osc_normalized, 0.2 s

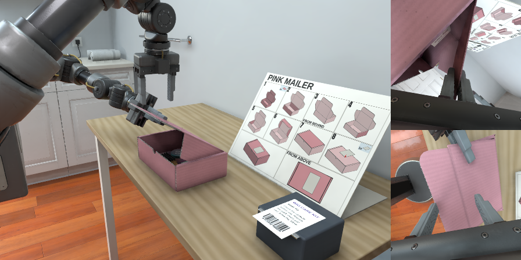R 474 -13 225, 0 9 -100, 100 0 0, 70. L 520 67 133, 32 -93 -20, 53 0 85, 8. Base. Camera 150 -774 425, 48 81 -34, 86 -51 0

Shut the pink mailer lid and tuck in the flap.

[0.000, 0.038, -0.021, -0.033, -0.005, 0.001, -0.27, 0.000, 0.000, 0.000, 0.000, 0.000, 0.000, 0.91, 0.000, 0.000, 0.000]
